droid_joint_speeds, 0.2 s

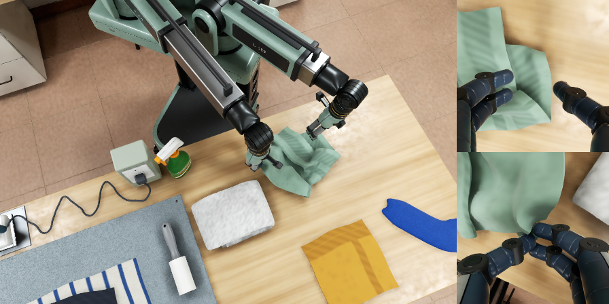R joints -61 88 255 6 -90 75, 347 429 950, -11 2 -99, 96 -24 -11, 0, tips 0 -6 142, 12 9 145, -12 2 143. L joints 74 89 26 3 -94 -110, 176 576 964, 2 -10 -99, -81 58 -8, 43, tips 0 31 145, 12 -28 146, -12 -29 147. Torso joints 707. Camera 700 507 2008, -30 -16 -94, -41 91 -2

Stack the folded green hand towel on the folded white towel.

[0.00, 0.00, 0.000, 0.00, 0.00, 0.00, 1.00, 0.000, 0.006, -0.002, 0.000, -0.007, 0.000, 0.000, -0.006, -0.001, 0.00, 0.00, 0.000, 0.00, 0.00, 0.00, 0.66, 0.000, 0.000, 0.000, 0.000, 0.000, 0.000, 0.000, 0.000, 0.000, 0.000]
